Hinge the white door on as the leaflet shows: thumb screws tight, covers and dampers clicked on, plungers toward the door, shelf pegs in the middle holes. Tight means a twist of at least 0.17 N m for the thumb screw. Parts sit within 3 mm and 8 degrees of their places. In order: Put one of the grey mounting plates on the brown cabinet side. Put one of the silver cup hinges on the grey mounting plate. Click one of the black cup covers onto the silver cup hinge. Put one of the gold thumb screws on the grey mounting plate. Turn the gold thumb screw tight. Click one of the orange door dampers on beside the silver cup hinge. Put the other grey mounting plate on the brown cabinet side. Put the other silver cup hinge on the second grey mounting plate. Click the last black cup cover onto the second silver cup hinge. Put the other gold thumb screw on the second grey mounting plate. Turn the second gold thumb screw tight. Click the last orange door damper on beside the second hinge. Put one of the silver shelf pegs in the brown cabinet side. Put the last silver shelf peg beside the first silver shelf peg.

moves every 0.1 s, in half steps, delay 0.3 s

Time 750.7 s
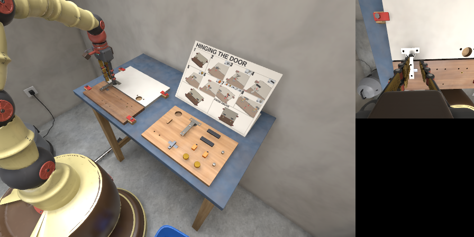C549 R415642444501600499579499438029e400529353

R594496427499500497540
R596496429
R593496431
R593496431
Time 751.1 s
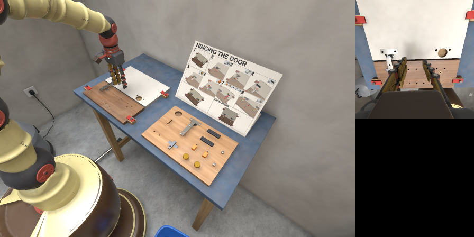C549 R433641431500600500579500438052e404525344

R592498428
R594498429
R592500428
R591500430
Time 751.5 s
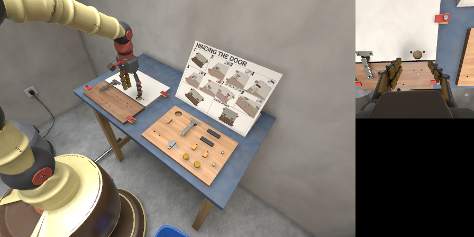C549 R451640417501600500579499438080e408524337

R590498428
R590496428
R592496426
R592498428
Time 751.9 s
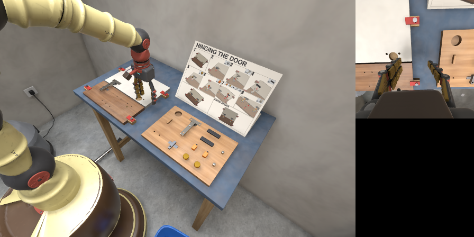C549 R470641404501600500579499438080e412523333

R594500429
R594500429
R594498429
R593496431
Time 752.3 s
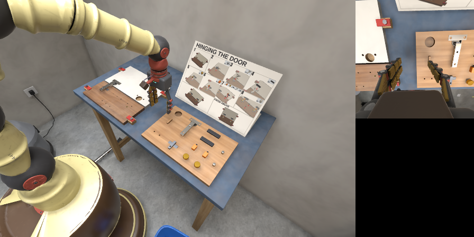C549 R488640389501600500579499438080e418524330

R593496431
R596498429
R596498429
R591498432499502497500
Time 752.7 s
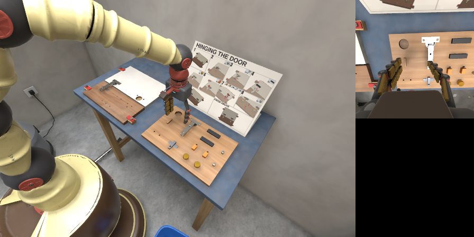C549 R507640376501600500579499438080e426526328

R581500435
R570506444
R557512457
R541516471
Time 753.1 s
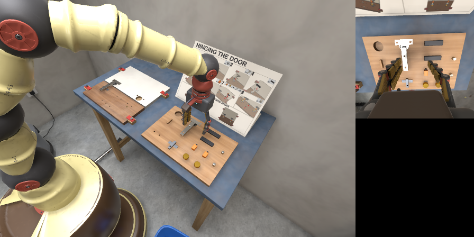C549 R526641362501600500578499438080e437529326

R522518484
R509514492
R501508498
R498500499500500500500
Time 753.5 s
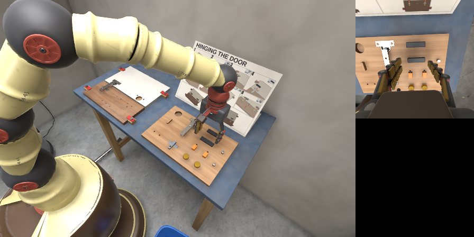C549 R537644353501600500578499438080e446533324

hold
hold
hold
hold
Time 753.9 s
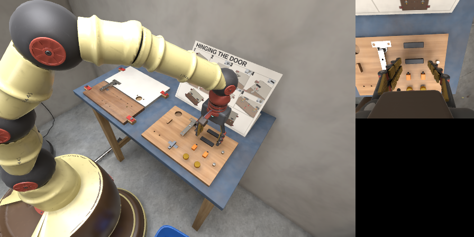C549 R538646353501600499578499438080e447534325

R496496501
R495496503
hold
R496496501
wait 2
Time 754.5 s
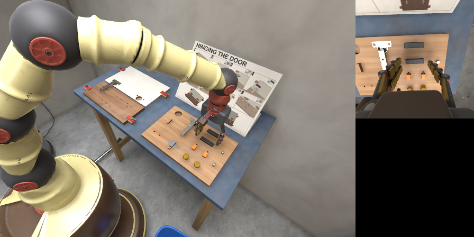C549 R537646353501600499578499438080e447534325

R498506499
R498514499
R496522499
R498520499
R496518499
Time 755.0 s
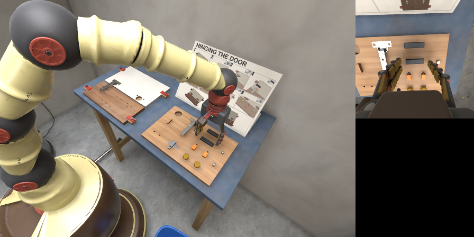C549 R537647353501600499578499438080e447534325

R498512499
hold
R498498499
R498496499501500498460
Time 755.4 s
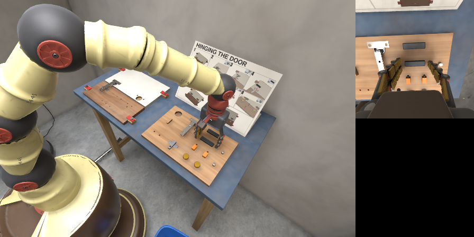C549 R537651353501600499578499438080e449536325

R496496499500500500460
R498496499500500500460
hold
R498496499
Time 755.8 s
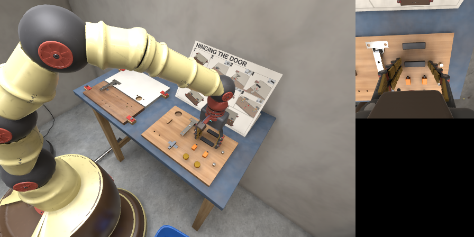C549 R537652353502600500578498438080e449536325

R496496499500500500460
R496496499500500500460
R498496499500500500460
R497496501500500500490
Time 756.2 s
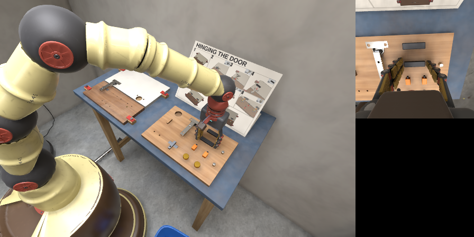C549 R537652353501600499578499438067e449536325

R497496501500500500490
R496496499501500498490
R496492499
R496488499
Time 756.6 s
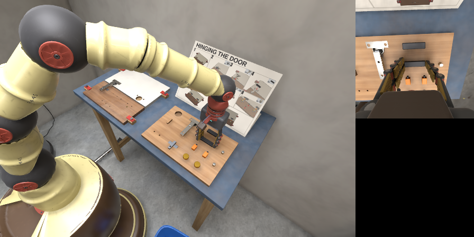C549 R537652353501600499578499438063e449536325

R498480499
R498478499
R498474499
R497476501
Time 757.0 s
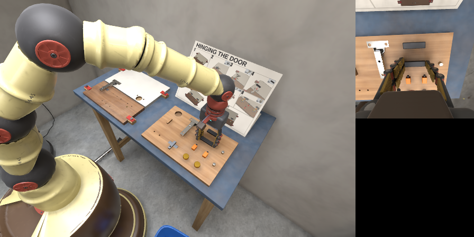C549 R537651353502600500578498438063e449535325

R497480501
R498486499
hold
R496494499
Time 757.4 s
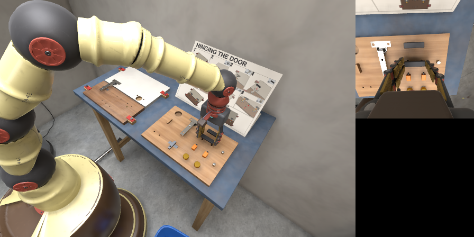C549 R537646353502600500578498438063e447534325

hold
hold
hold
R492486504
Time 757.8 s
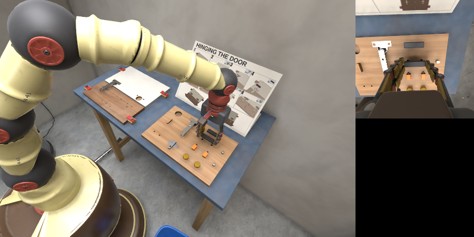C549 R537646353502600500578498438063e447534324

R486476510
R469472524
R453478536
R436482551
R424488562499500502500
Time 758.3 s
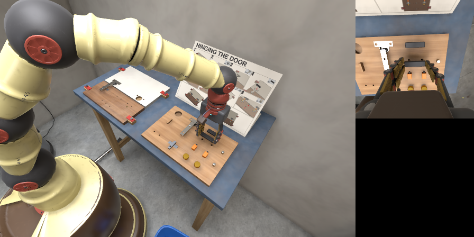C549 R536644354502600500578498438063e445533324

R413492569
R408496574
R407496576
R406496578
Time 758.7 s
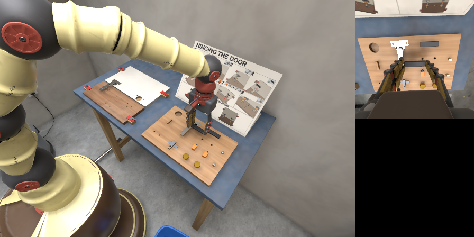C549 R525641364502600499578498438063e437529326

R406496579
R406498579
R406498578
R407498576
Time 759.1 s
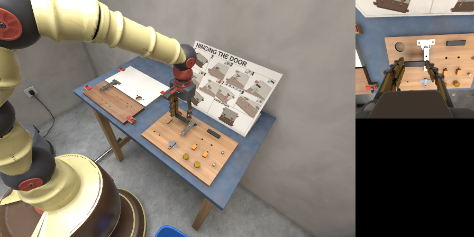C549 R507640379502600499578498438063e427526329

R407498576
R405498575
R406500573
R408498574
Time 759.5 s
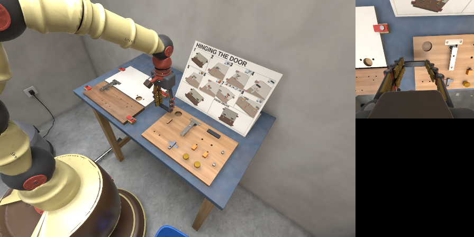C549 R488641395502600498578497438063e420525333

R410496574
R410496574
R410496574
R408498574
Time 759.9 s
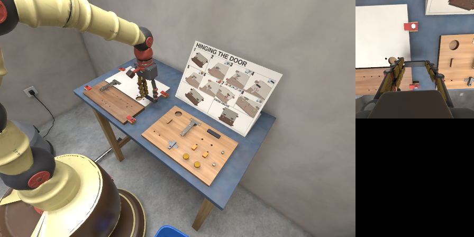C549 R468641410502600498578497438063e414525337

R409498576
R409498576
R410496574
R410496574
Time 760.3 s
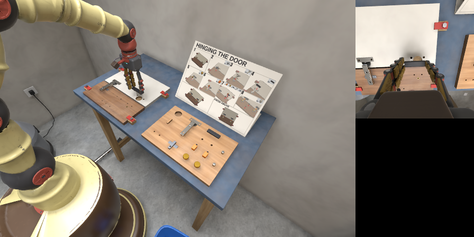C549 R450641425502600498578497438063e410526343

R415498570
R423504564
R438512552
R452520539
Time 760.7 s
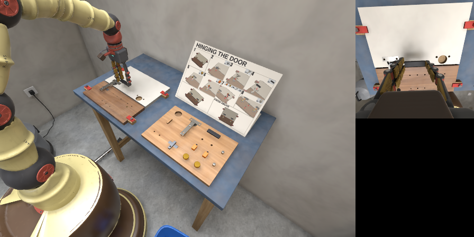C549 R431641441502600499578497438063e405528351

R471524525
R486522512
R497512501
hold
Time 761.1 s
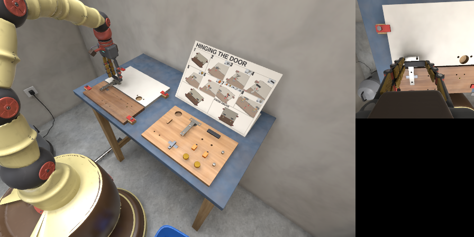C549 R418644452502600498578498438063e402532360

hold
R501496498
hold
hold
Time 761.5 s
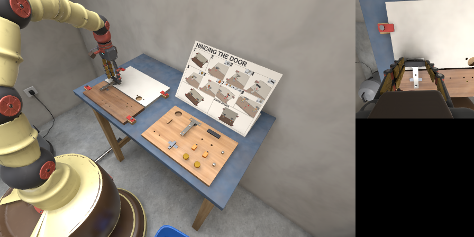C549 R416647454501600499578498438063e401533362

hold
R503496497
R504496495
hold
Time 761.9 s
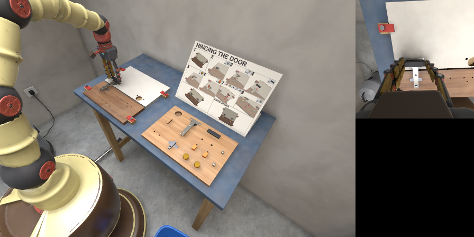C549 R416647454501600499578498438063e401534362

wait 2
R499498497
R498500499
hold
R501500498
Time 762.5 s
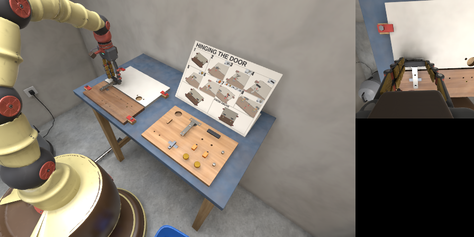C549 R416647454501600499578498438063e402533362

R501500498
R501502496
R501504498
R501506498
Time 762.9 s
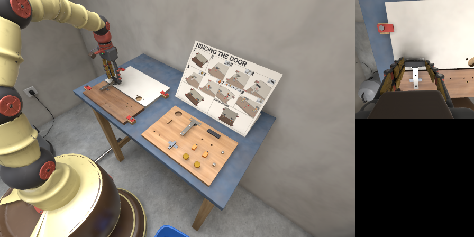C549 R416648454501600499578498438063e401534362

R499508497
R499508497
R499508497
R501508498
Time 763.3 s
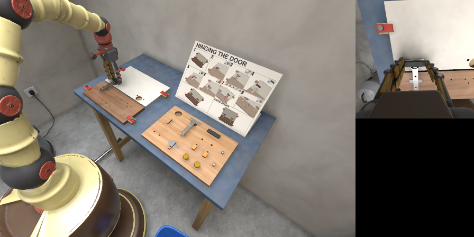C549 R416649454501600499578498438063e402534363

R501508498
R499512497
R499514497
R501498498
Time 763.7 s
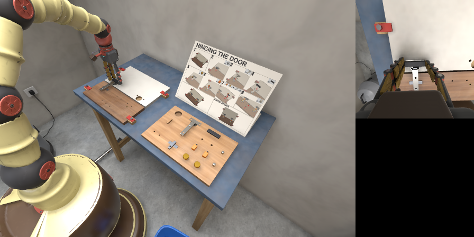C549 R416651454501600499578499438063e402535363

hold
hold
hold
hold
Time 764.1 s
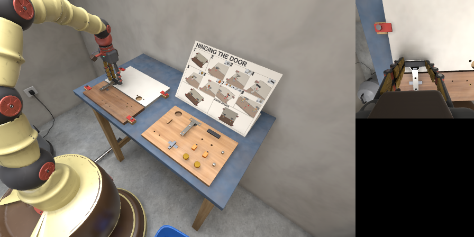C549 R416651454501600499578498438063e402535364

hold
R499494497
R499492497
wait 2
R499496496
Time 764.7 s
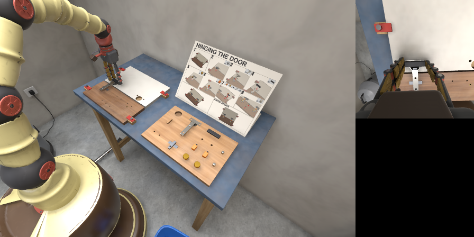C549 R416651454501600499578498438063e402535363

hold
hold
hold
R501496498
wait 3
R501496498500500500514
R499496497500500500512
hold
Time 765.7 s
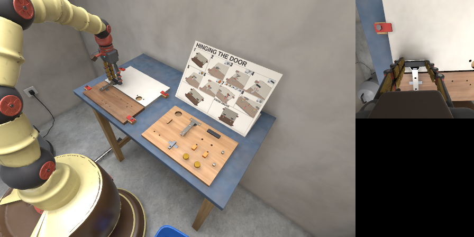C549 R416651454501600499578499438063e402535363

hold
hold
R501496496
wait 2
R501494498
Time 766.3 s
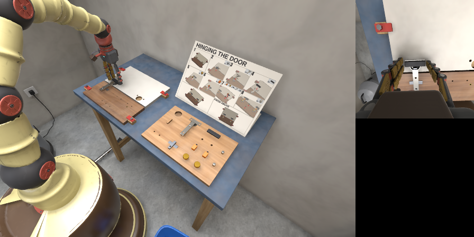C549 R416651454501600499578498438074e402535363

R501480498
R502464494
R512454483
R526454464500500500464
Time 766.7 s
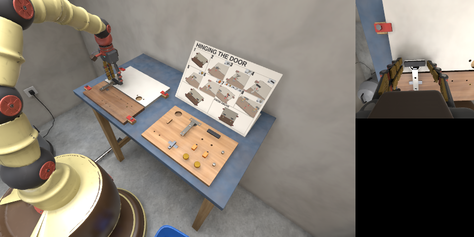C549 R416651454501600499578498438075e402535363

R546464441
R560476422
R570488411
R574494406
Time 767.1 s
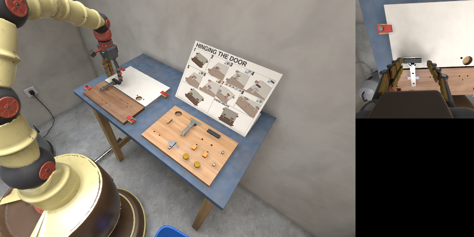C549 R419643451501600499578499438075e402531358

R574498404
R574498404
R576496406
R576496406
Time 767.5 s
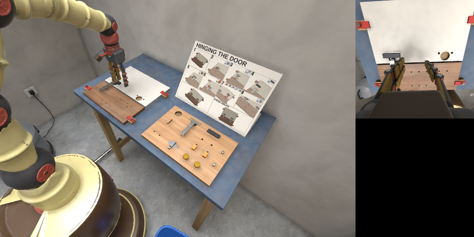C549 R432641435501600500578499438057e405526346

R576498404
R574498404
R575498402
R577498403
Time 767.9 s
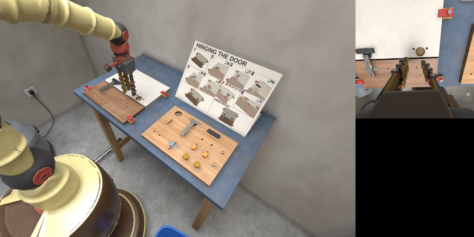C549 R447641416501600500578500438039e406523334

R577498403
R579498403
R577498403
R576498404
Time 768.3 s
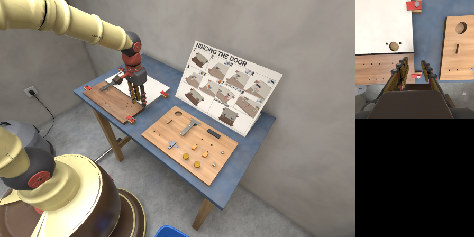C549 R462641397500600500578500438039e407522326

R576498406
R576498406
R576498404
R576498404
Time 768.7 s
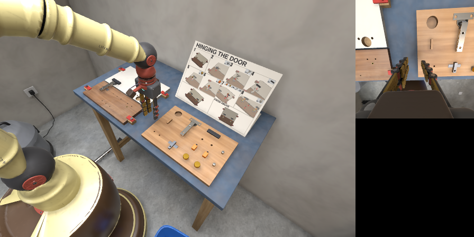C549 R477641378500600500578500438039e409521320

R578496405
R576496406
R572498411
R566500418
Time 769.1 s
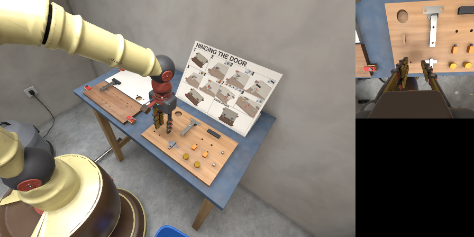C549 R493641359500600500578500438039e413522318

R555504433
R541510448
R527516467
R514516481
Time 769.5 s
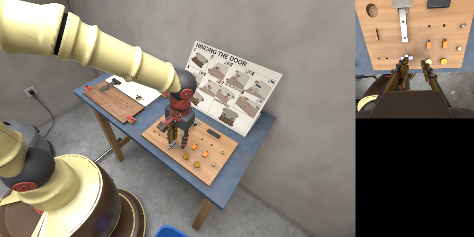C549 R507641341500600500578500438039e421523315

R504508493
hold
R498496499
hold
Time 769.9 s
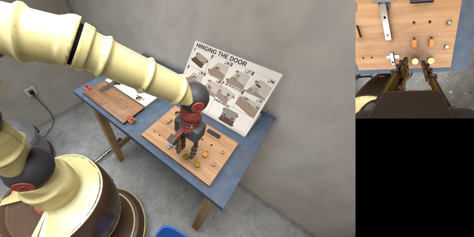C549 R514644334500600500578499438039e426525314

hold
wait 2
R495498503
hold
R496496501
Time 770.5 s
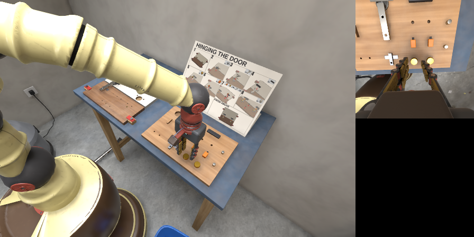C549 R514645333501600499578499438039e426525314

hold
hold
R496498499
R496506499
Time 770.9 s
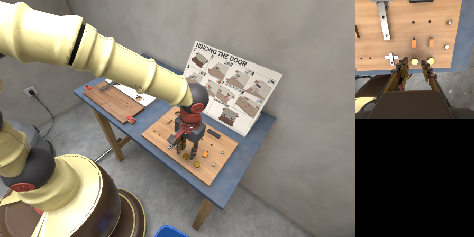C549 R514645334501600499578499438039e426525315

R496514499
R498520499
R498518499
R497516501
R496510501
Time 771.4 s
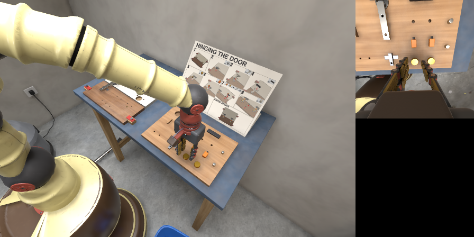C549 R514646333501600499578499438039e427525315

R496504501
hold
hold
R498496499501500498461
